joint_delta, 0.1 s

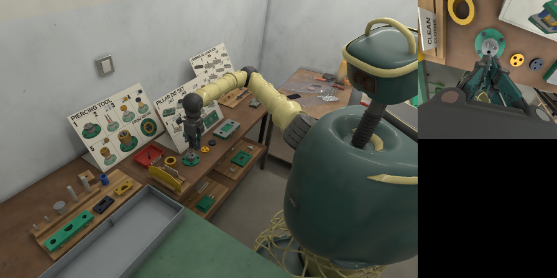R joints 119 89 70 134 97 97 93, 477 -430 115, -1 0 -100, -74 -67 0, 5. Torso joints 531. Base. Camera 605 436 866, -17 -76 -63, -98 22 0

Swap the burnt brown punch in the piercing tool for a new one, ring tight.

R493503491503487488500495 B500500500
